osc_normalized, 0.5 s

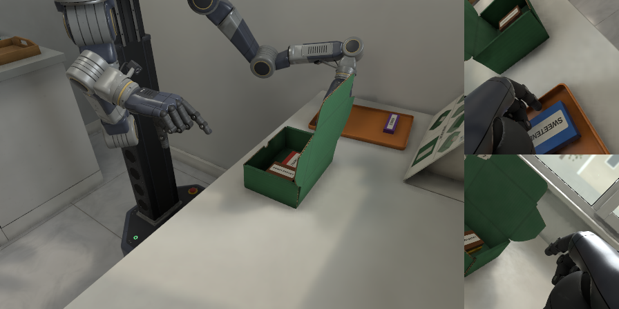R 396 -246 194, 40 15 -91, 85 31 42, 72, tips 15 -12 123, 15 106 123, 6 44 74, -10 40 66, -22 39 60. L 521 291 21, 0 0 -100, -9 100 0, 45, tips 15 -6 124, 15 -88 125, 6 -44 74, -10 -40 66, -21 -39 60. Base. Camera 853 -662 565, -51 64 -57, 80 60 -4

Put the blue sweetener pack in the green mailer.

[0.000, 0.000, 0.000, 0.000, 0.000, 0.000, -0.49, 0.000, 0.000, 0.000, 0.000, 0.000, 0.000, 0.000, 0.000, 0.000, 0.000, 0.000, 0.000, 0.000, 0.000, 0.000, 0.000, -0.001, -0.009, 0.000, 0.000, 0.000, 0.23, 0.001, -0.031, -0.002, 0.000, 0.042, 0.000, 0.000, 0.000, 0.000, 0.000, 0.000, 0.000, 0.000, 0.000, 0.000, 0.000, 0.000, 0.000]
